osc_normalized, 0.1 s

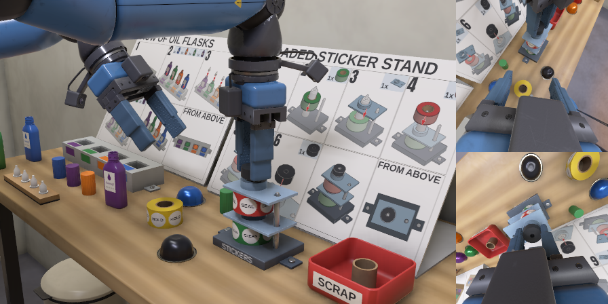R 603 -34 123, 1 0 -100, -5 100 0, 34. L 497 78 152, 45 -49 -74, -73 -68 0, 74. Camera 332 -673 357, 33 90 -29, 94 -34 0

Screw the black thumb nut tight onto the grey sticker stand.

[0.000, 0.000, 0.000, 0.000, 0.000, -0.279, 0.40, 0.000, 0.000, 0.000, 0.000, 0.000, 0.000, -0.58]
